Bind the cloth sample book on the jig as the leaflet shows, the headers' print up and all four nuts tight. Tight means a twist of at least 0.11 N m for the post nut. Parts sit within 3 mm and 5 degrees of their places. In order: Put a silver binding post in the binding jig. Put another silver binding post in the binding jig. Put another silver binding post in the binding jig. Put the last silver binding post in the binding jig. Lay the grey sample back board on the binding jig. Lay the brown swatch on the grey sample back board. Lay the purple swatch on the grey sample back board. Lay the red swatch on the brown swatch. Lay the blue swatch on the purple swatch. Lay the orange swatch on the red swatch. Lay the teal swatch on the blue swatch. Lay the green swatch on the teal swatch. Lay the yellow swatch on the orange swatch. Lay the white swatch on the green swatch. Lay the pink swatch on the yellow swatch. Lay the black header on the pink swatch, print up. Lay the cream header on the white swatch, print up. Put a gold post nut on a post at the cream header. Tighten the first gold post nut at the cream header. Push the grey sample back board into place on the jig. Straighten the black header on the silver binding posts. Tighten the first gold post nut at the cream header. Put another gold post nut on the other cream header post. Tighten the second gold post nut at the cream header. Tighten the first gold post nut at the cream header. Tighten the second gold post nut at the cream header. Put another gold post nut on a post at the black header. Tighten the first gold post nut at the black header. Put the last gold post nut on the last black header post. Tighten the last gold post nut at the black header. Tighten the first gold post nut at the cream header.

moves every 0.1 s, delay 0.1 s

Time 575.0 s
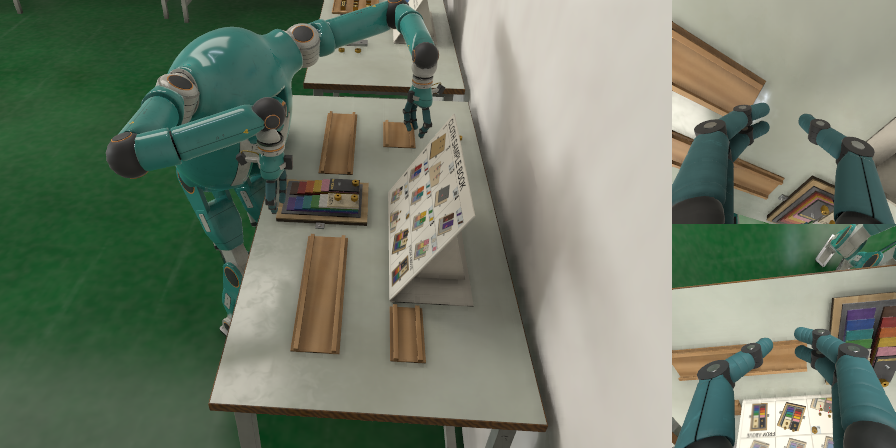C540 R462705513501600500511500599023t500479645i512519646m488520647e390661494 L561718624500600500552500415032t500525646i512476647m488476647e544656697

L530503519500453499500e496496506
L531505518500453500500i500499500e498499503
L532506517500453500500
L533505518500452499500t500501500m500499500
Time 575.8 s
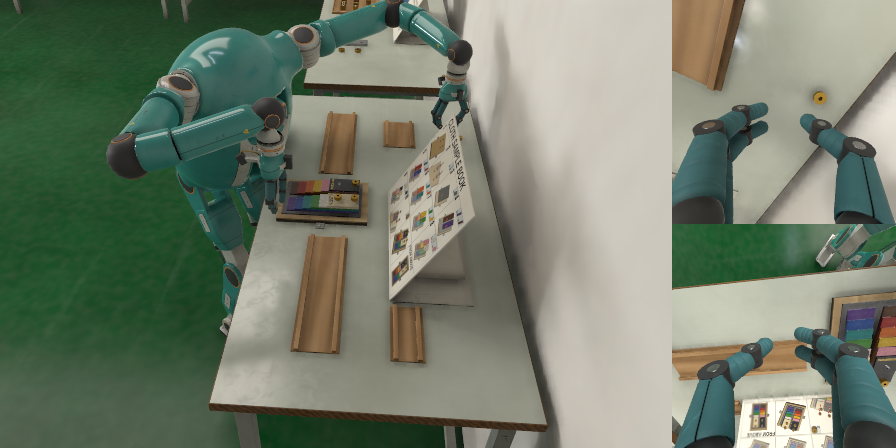C540 R462705513501600500511500599023t500479645i512519646m488520647e390661494 L588723640500600500591501542035t500527646i512475647m488474647e543657699

L521514512500486499500
L516514509
L510513506
L506512503
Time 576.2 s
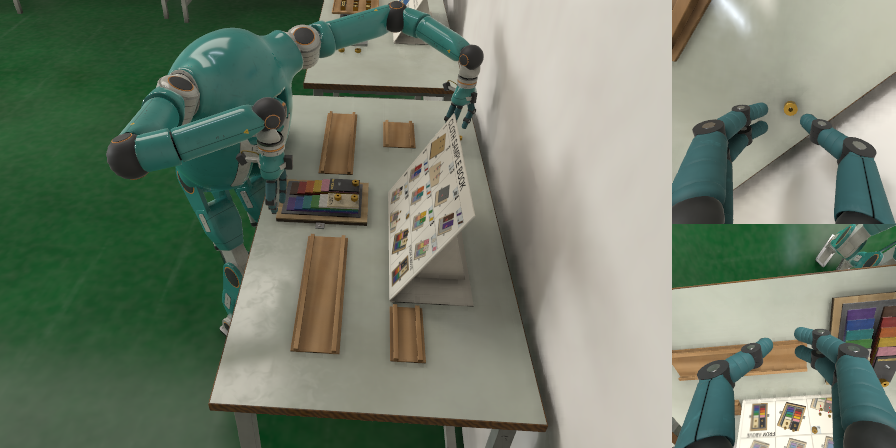C540 R462705513501600500511500599023t500479645i512519646m488520647e390662494 L598729645500600500577500563035t500527646i512475647m488474647e545660697

L503507501
L501502500
hold
hold
L500503501t500499500i500501500m500501500
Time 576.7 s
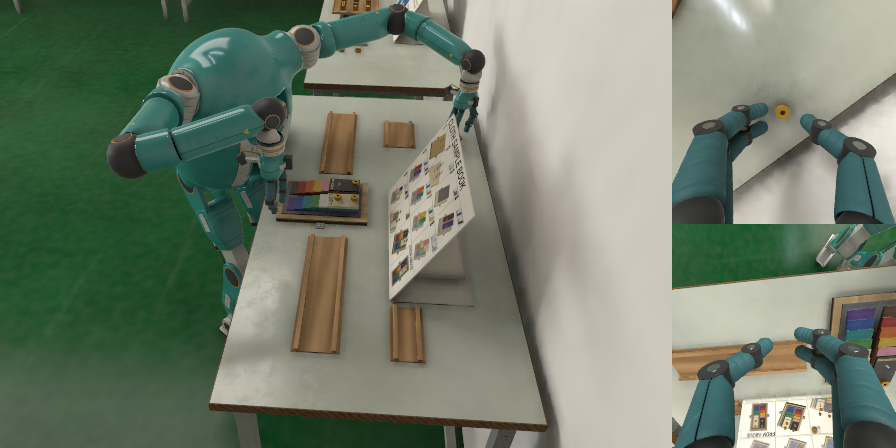C540 R462705513501600500511500599023t500479645i512519646m488520647e390662494 L599733646500600500578500563035t500527646i512475647m488474647e545661696

L501507501
L501510501t500496499i500504499m500504499
L501510501t500497500i500503500m500503500
L501508501t500496499i500503499m500503499
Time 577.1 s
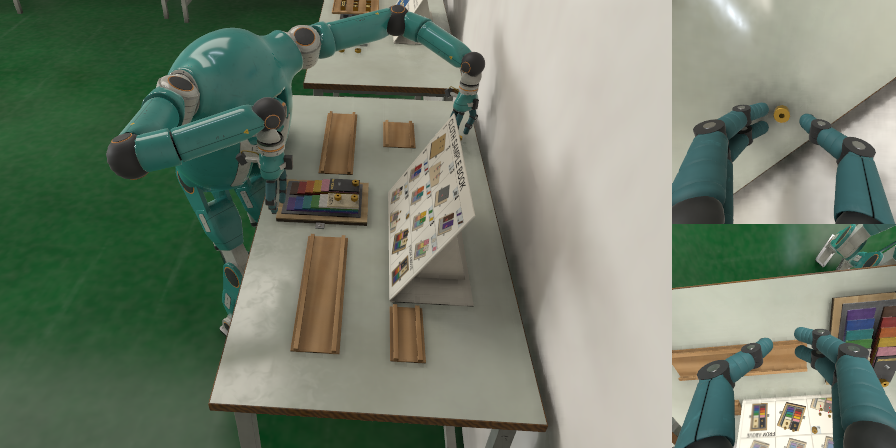C540 R462705513501600500511500599023t500479645i512519646m488520647e390662494 L600735647500600500578500563033t500526646i512476647m488475647e546662696

L501505500t500499500i500501500m500501500
hold
L500501499
hold
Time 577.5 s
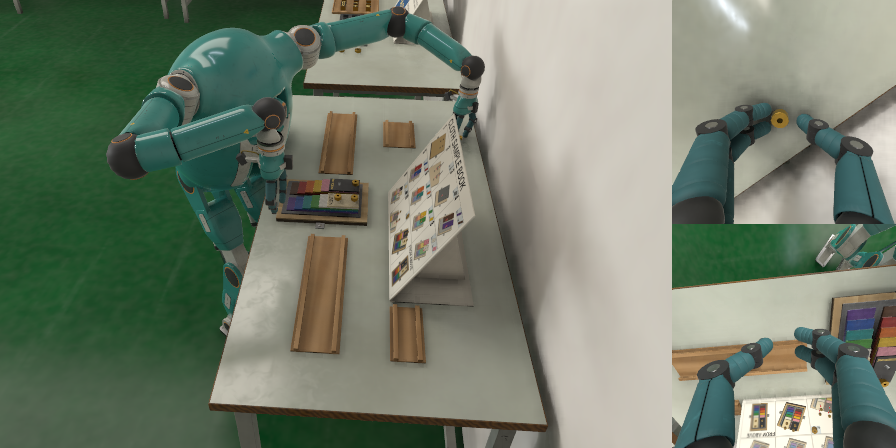C540 R462705513501600500511500599023t500479645i512519646m488520647e390662494 L600738647500600500578500563028t500523645i512478646m488478646e546663696

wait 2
L499501499t500496500i500504500m500504500
Lt500493500i500507500m500507500
Lt500497499i500502499m500502499
Lt500493498i500505499m500505499
Lt500490496i500508497m500508497
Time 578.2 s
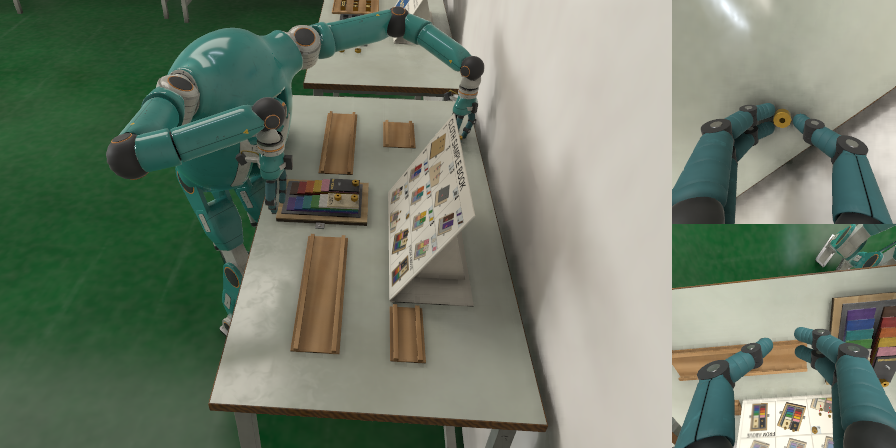C540 R462705513501600500511500599023t500479645i512519646m488520647e390662494 L600738646500600500578500563018t500518645i512483646m488483646e546663696

Li500508498m500508498
Lt500495499i500505499m500504499
Li500504499m500503499
Lt500496499m500504499
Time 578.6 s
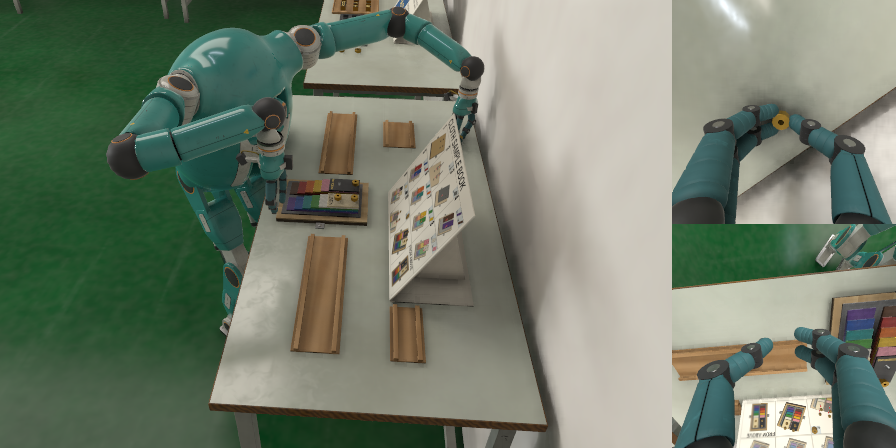C540 R462705513501600500511500599023t500479645i512519646m488520647e390662494 L600738646500600500578500563010t500513643i512486645m488487645e546663696

Lt500495498i500505499
Lt500494498
Lm500505499
Lt500493498i500506498
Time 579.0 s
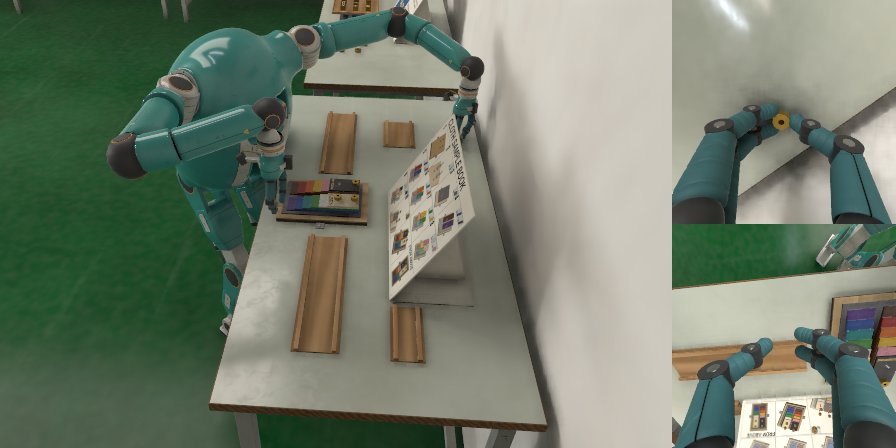C540 R462705513501600500511500599023t500479645i512519646m488520647e390662494 L600738646500600500578500563010t500513644i512486646m488487645e546663696

hold
Li500507498m500506498
Lt500493497
hold
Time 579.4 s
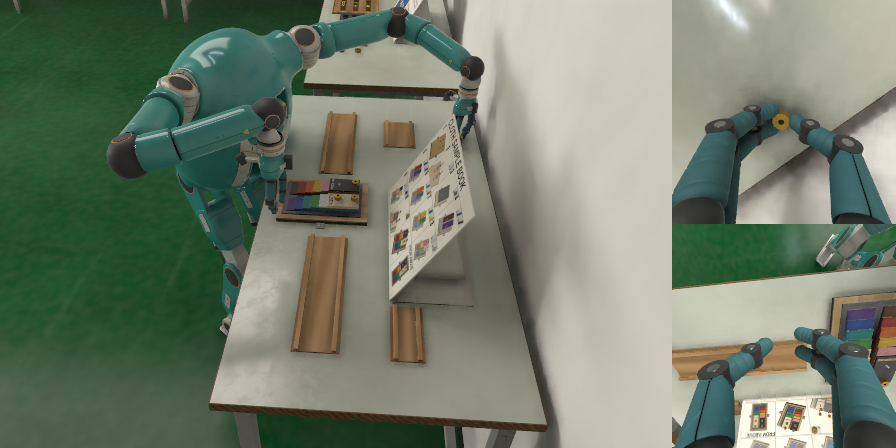C540 R462705513501600500511500599023t500479645i512519646m488520647e390662494 L600738646500600500578500563009t500513644i512487646m488487645e546663696

hold
L500498500
L500495500
L500491500
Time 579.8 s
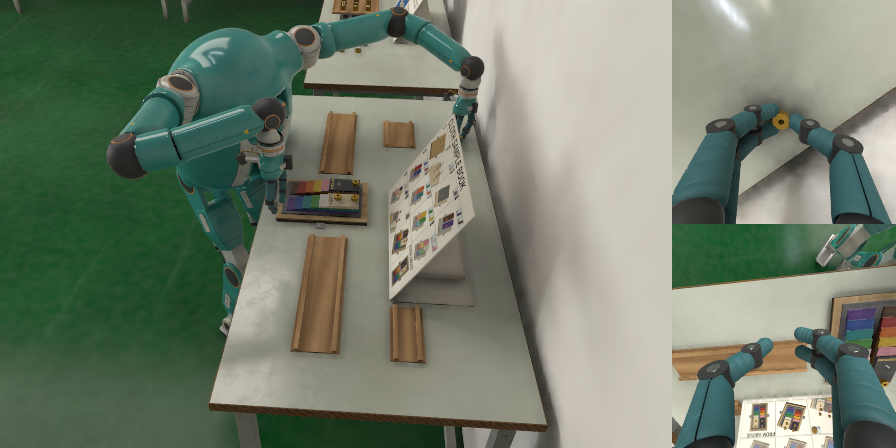C540 R462705513501600500511500599023t500479645i512519646m488520647e390662494 L600738646500600500578500563009t500513644i512487646m488487645e546663696

L500488500
L500487500
L500488499
L500493500
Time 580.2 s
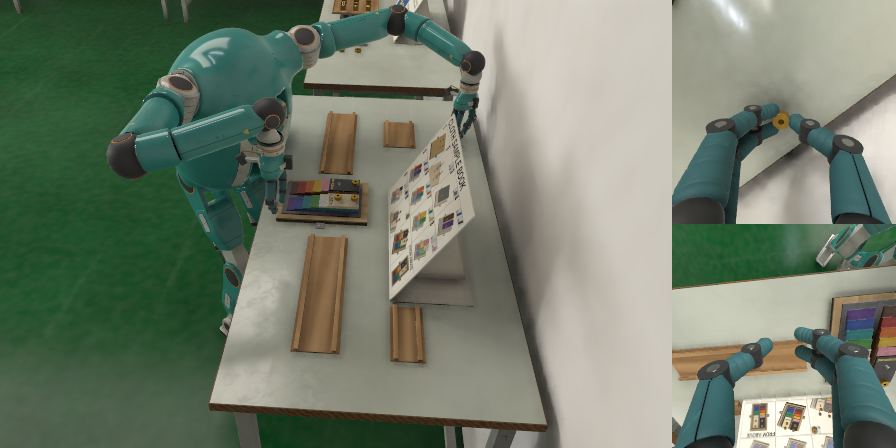C540 R462705513501600500511500599023t500479645i512519646m488520647e390662494 L600733646500600500578500563009t500513644i512487646m488487645e545662696

hold
hold
hold
L487489491
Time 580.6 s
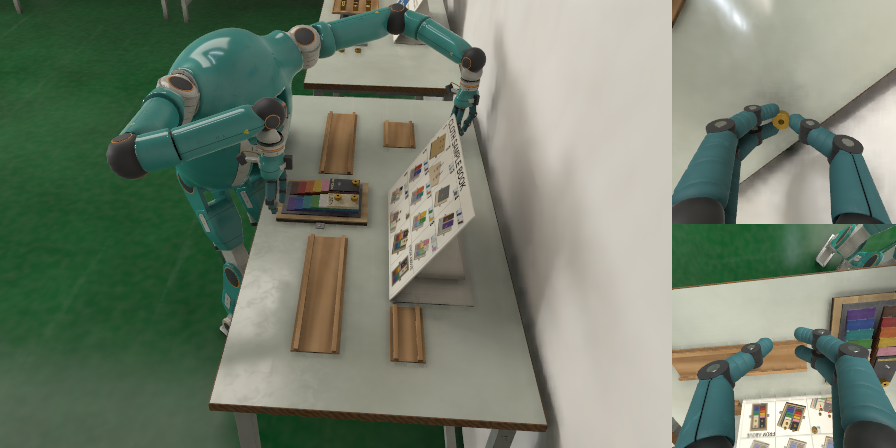C540 R462705513501600500511500599023t500479645i512519646m488520647e390662494 L600731646500600500578500563009t500513644i512487646m488487645e545661696

L473479483
L466479479500501500500e496487505
Re499498500 L465485478e497489502
L464489477500502501500
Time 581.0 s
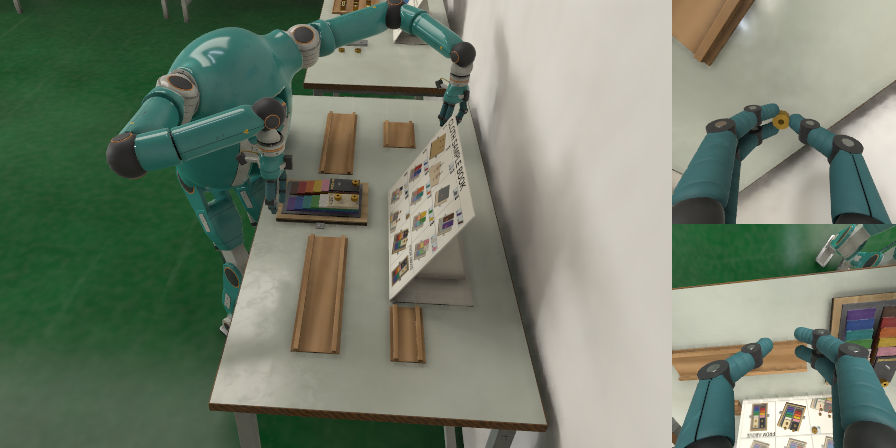C540 R462705513501600500511500599023t500479645i512519646m488520647e390661494 L588723639501600500578499562009t500513644i512487646m488487645e544657699

L463493477
L464491476500501500500
L462494475
L463495475500501501500
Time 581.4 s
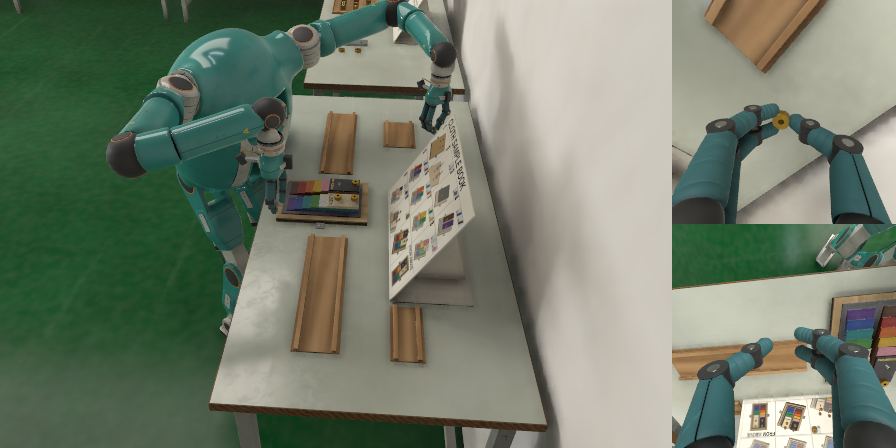C540 R462705513501600500511500599023t500479645i512519646m488520647e390661494 L572720629501600500579499561009t500513644i512487646m488487645e544655698

L464496474500502501500
L465497473
L466498472
L466497471500501500500e509501476
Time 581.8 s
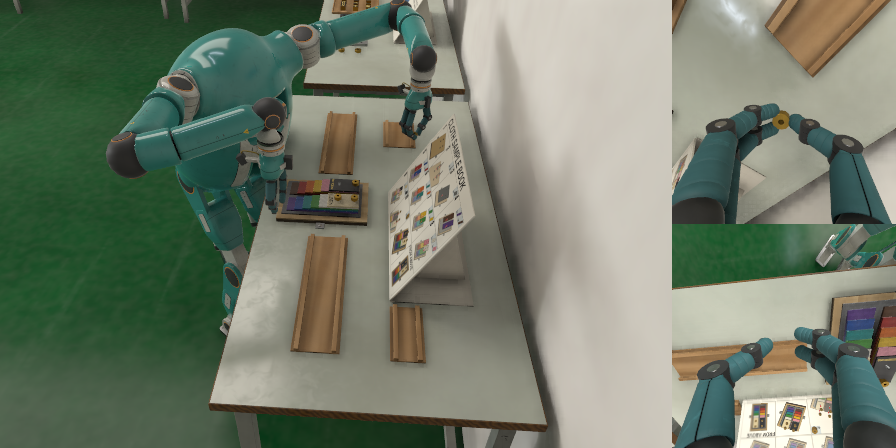C540 R462705513501600500511500599023t500479645i512519646m488520647e390661494 L556718617500600501580499559009t500513644i512487646m488487645e546656692

L467497471500502500500e508500473
L467497471e508502471
L468497470499501501500e507502468
L466501471e506505464
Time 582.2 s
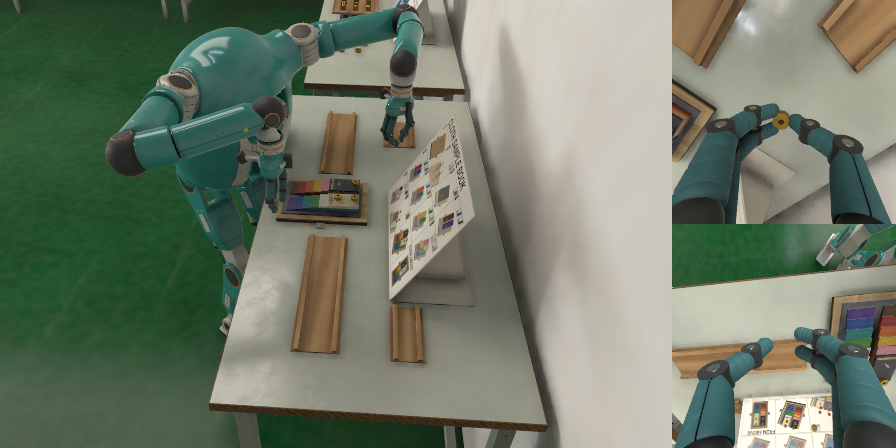C540 R462705513501600500511500599023t500479645i512519646m488520647e390660495 L541717604501600501582499558009t500513644i512487646m488487645e550656680

L466497470500502500500
L466499470
L466502470500501501500
L468501471499501500500
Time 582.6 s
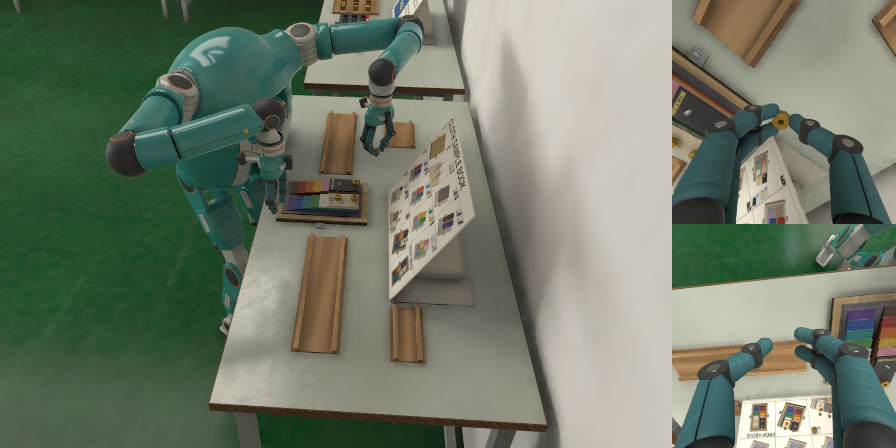C540 R462705513501600500511500599023t500479645i512519646m488520647e390660495 L526717591500600501583499556009t500513644i512487646m488487645e552658663

L468502472499501500500
L467504471
L468505470500502500500e491501458
L469509471
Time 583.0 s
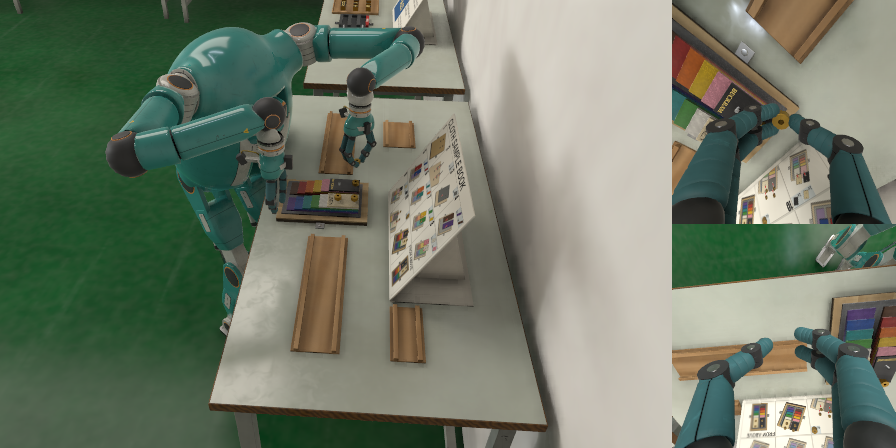C540 R462705513501600500511500599023t500479645i512519646m488520647e390660495 L511718578500600500584500555009t500513644i512487646m488487645e550660645

L471511474
L481510482499501501500
L491510491
hold
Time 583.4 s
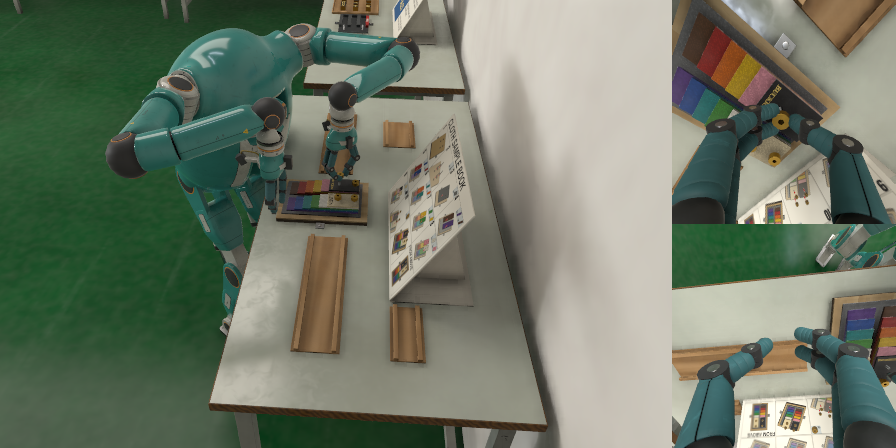C540 R462705513501600500511500599023t500479645i512519646m488520647e390661494 L501723569500600501585500553009t500513644i512487646m488487645e545662629

hold
hold
hold
L500503501
L500505501
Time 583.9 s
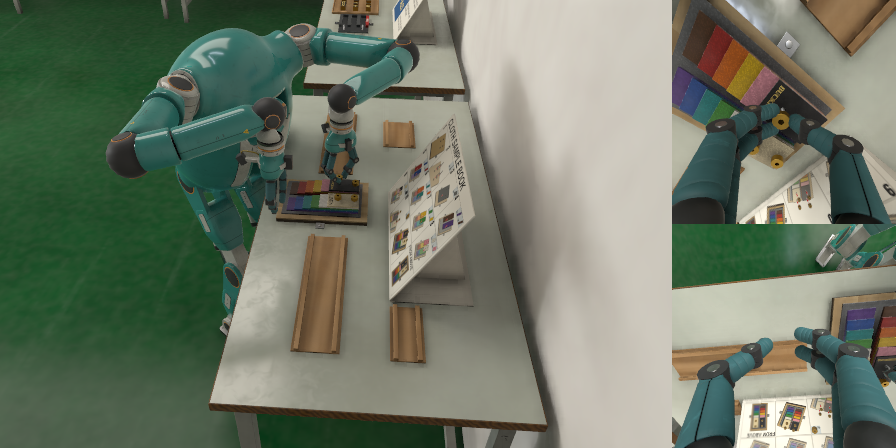C540 R462705513501600500511500599023t500479645i512519646m488520647e390661494 L501723568500600500585500553009t500513644i512487646m488487645e545663629

L501505501
L500503501
hold
hold
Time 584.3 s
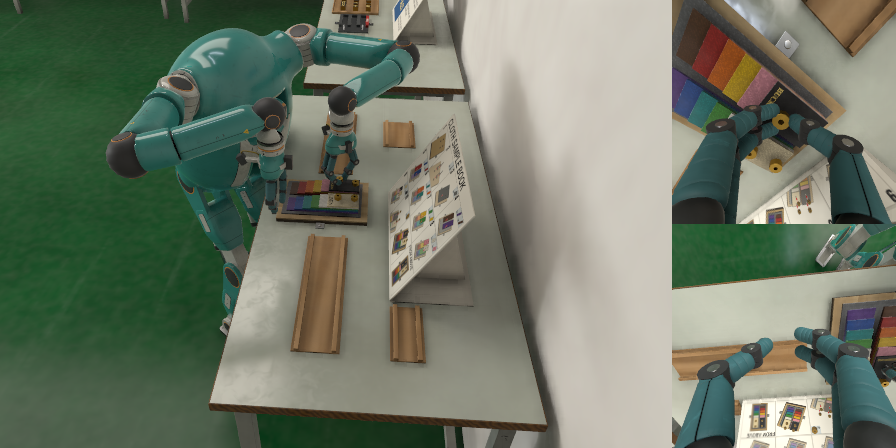C540 R462705513501600500511500599023t500479645i512519646m488520647e390661494 L501725569500600500585500553009t500513644i512487646m488487645e545664629

hold
L500501500
L500502500
L499502500
hold
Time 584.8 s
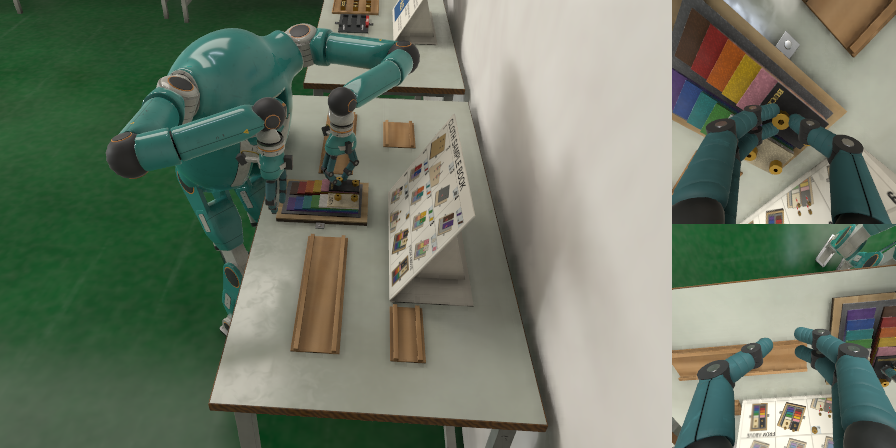C540 R462705513501600500511500599023t500479645i512519646m488520647e390661494 L501726569499600500585500553009t500513644i512487646m488487645e545665629

L500502500
hold
L500501500
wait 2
L500501500500510499500
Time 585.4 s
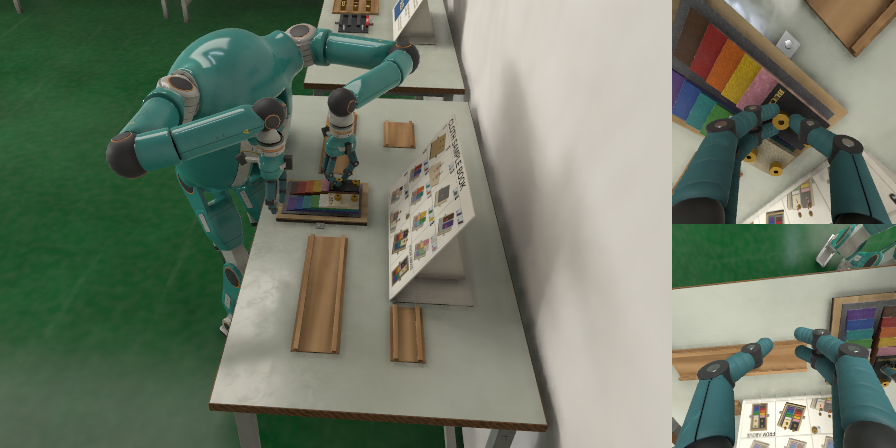C540 R462705513501600500511500599023t500479645i512519646m488520647e390661494 L501727569499600500585500553009t500513644i512487646m488487645e545665629

L500501500500523499500
L500501500500535500500
L500501500500545500500
L500501499500549500500
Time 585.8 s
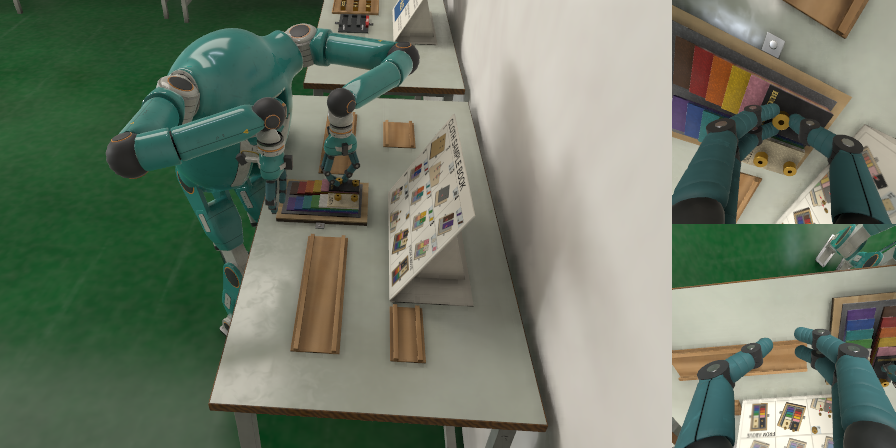C540 R462705513501600500511500599023t500479645i512519646m488520647e390661494 L501727568500600500597500524009t500513644i512487646m488487645e545665629

L500501499500550500500
L500501499500551500500e499498499
L500501500500550499500
L500501500500550499500
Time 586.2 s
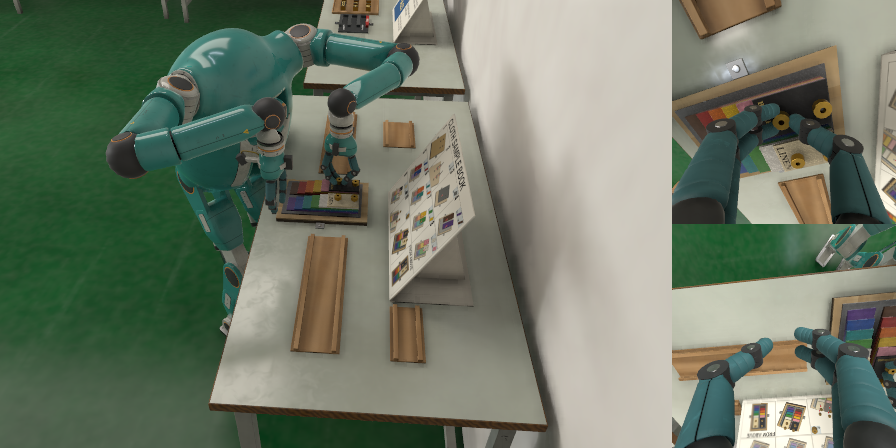C540 R462705513501600500511500599023t500479645i512519646m488520647e390661494 L501727568500600500587500450009t500513644i512487646m488488645e545666629

L499501499500550500500
L499501499500550500500
L499500500500550500500
L499500500500550500500
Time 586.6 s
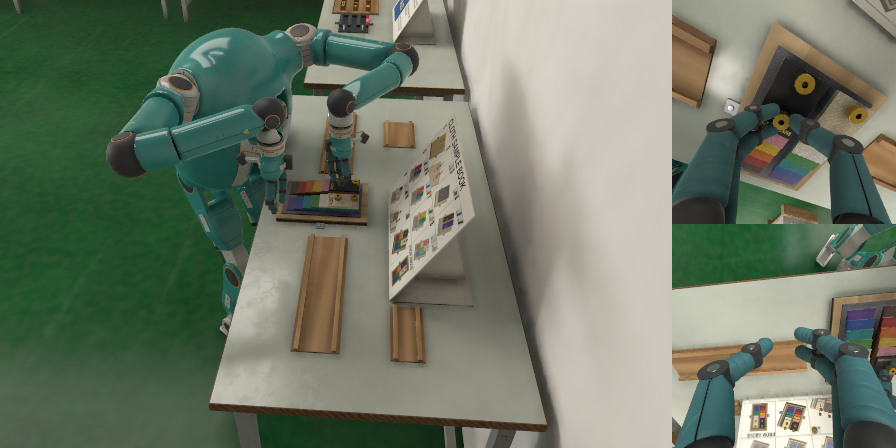C540 R462705513501600500511500599023t500479645i512519646m488520647e390661494 L500727568500600499529499404009t500513644i512487646m488488645e545666628

L500501500500551500500
L500501500500551500500
L499501501500550500500
L499501501500550500500e500498500
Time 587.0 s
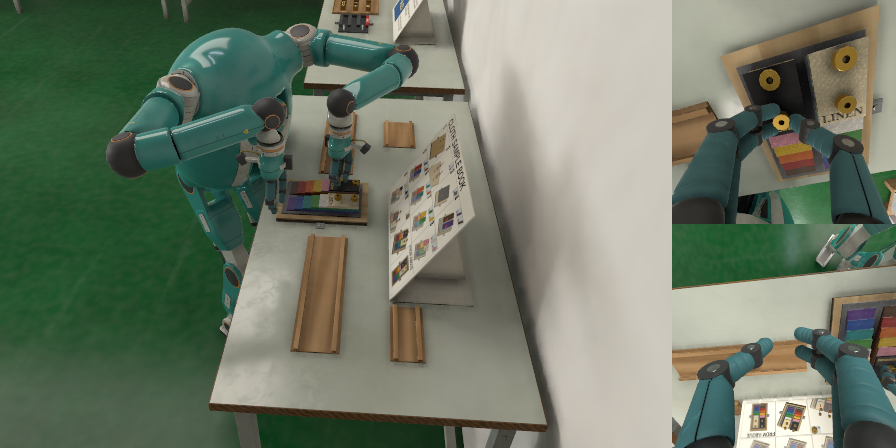C540 R462705513501600500511500599023t500479645i512519646m488520647e390661494 L500727568500600500454500411009t500513644i512487646m488488645e545667628

L499501501500550500500
L500501501500550500500
L500501501500550500500
L500501501500551500500
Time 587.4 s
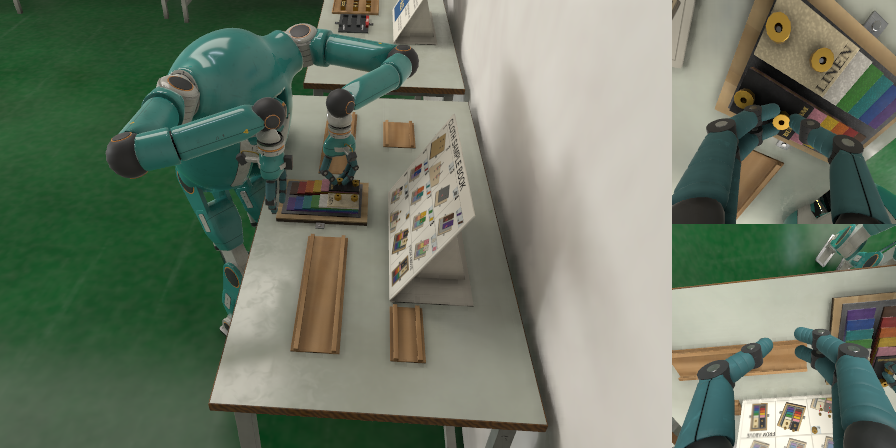C540 R462705513501600500511500599023t500479645i512519646m488520647e390661494 L500727568500600500405500467009t500513644i512487646m488488645e545667628

L500501502500551500500
L500501502500550500500
L501501501500550500500
L501501501500550500500e500498502
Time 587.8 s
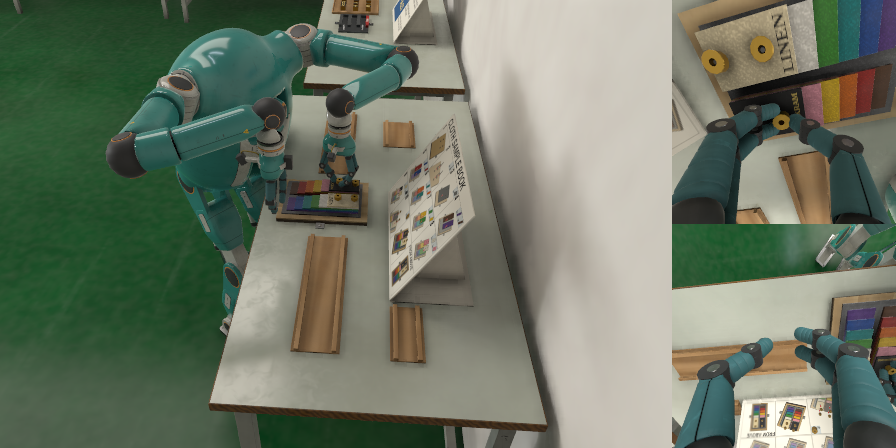C540 R462705513501600500511500599023t500479645i512519646m488520647e390661494 L500727569500600500409500542009t500513644i512487646m488488645e545668628

L501501501500550500500e500498502
L501501501500551500500e501500501
L501501501500551500500e501502500
L501501500500550500500e500501500
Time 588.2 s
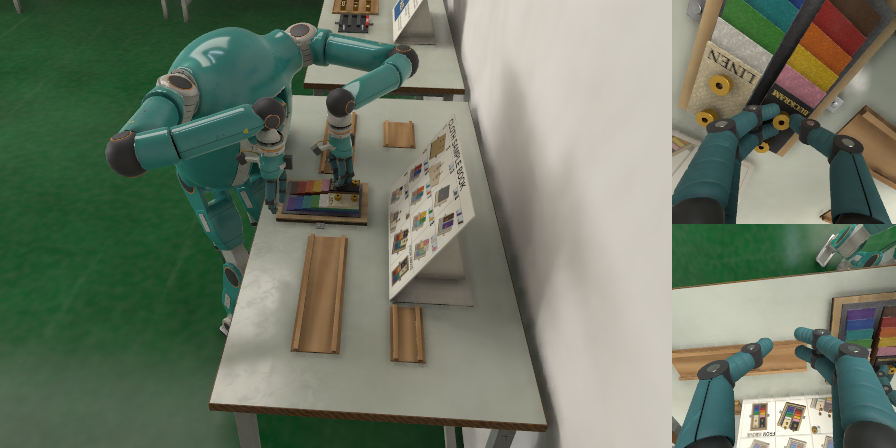C540 R462705513501600500511500599023t500479645i512519646m488520647e390661494 L500727569500600500464500593009t500513644i512487646m488488645e545668629

L501501500500548500500
L501501500501539500500
L501501500501529500500
L500501500500516500500
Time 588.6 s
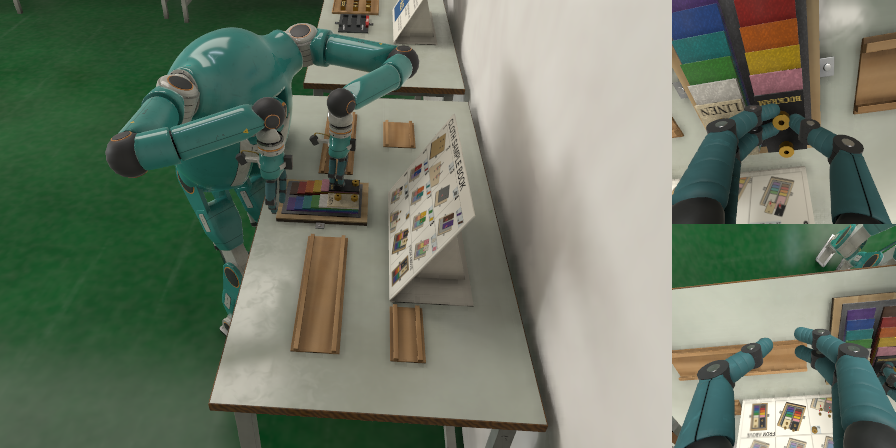C540 R462705513501600500511500599023t500479645i512519646m488520647e390661494 L500727569500600500532500595009t500513644i512487646m488488645e545668629

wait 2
Lt500494498i500505498m500504499
Lt500498500i500502500m500501500
Lt500501500i500499500m500499500
Lt500502500i500498500m500498500
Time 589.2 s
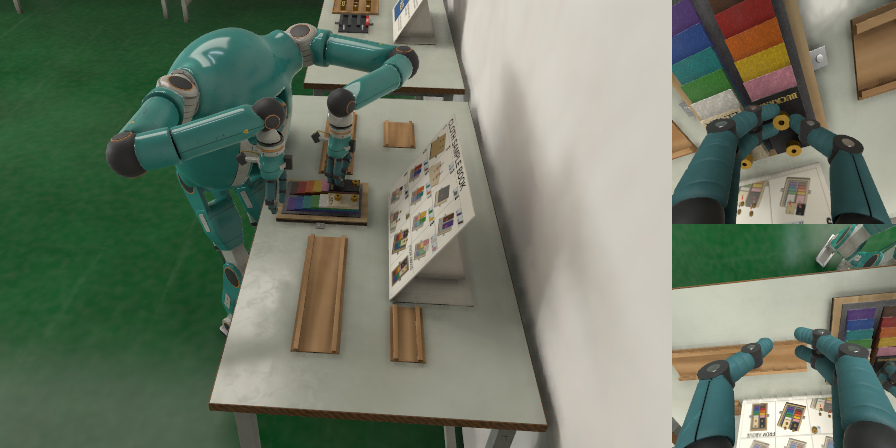C540 R462705513501600500511500599023t500479645i512519646m488520647e390661494 L500727569500600500545500589010t500514644i512487646m488487645e545668629

Lt500503500i500496500m500497500
Li500497500
Lm500498500
hold
hold
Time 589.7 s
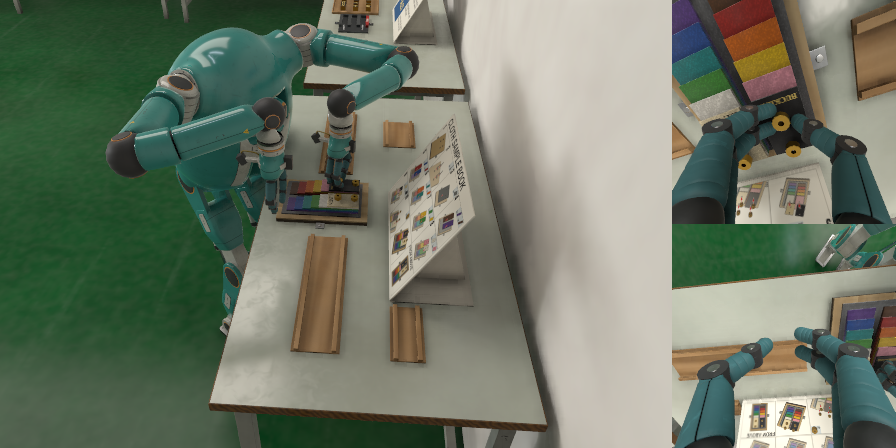C540 R462705513501600500511500599023t500479645i512519646m488520647e390661494 L500727569500600500545500589016t500517645i512483646m488484646e545669629

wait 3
L500499500
L500498500500498500500
L500498500500489500500
L500498500500478500500t500501500i500499500m500499500
